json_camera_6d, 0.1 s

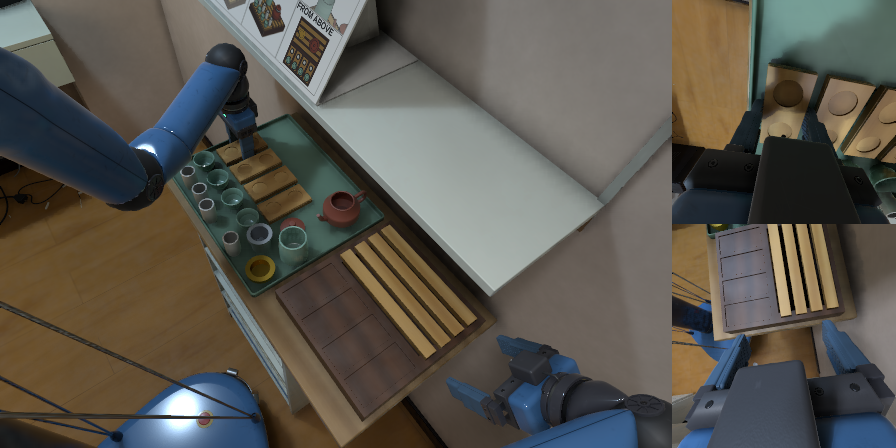R 208 203 618, -41 -1 91, 81 -47 36, 94. L -223 -185 1027, -5 56 83, 59 69 -43, 51. Base. Camera 778, 5 -56 -83
{"right": {"position": [0.208, 0.203, 0.618], "rotation": [-0.425, -0.883, -0.200, 0.805, -0.469, 0.363], "gripper": 0.094}, "left": {"position": [-0.223, -0.185, 1.027], "rotation": [0.806, -0.466, 0.365, 0.590, 0.686, -0.427], "gripper": 0.051}, "base": [0.000, 0.000, 0.000]}

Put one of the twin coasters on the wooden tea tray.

{"right": {"position": [0.208, 0.203, 0.618], "rotation": [-0.425, -0.883, -0.200, 0.805, -0.469, 0.362], "gripper": 0.094}, "left": {"position": [-0.222, -0.187, 1.021], "rotation": [0.806, -0.467, 0.365, 0.590, 0.685, -0.427], "gripper": 0.048}, "base": [0.000, 0.000, 0.000]}
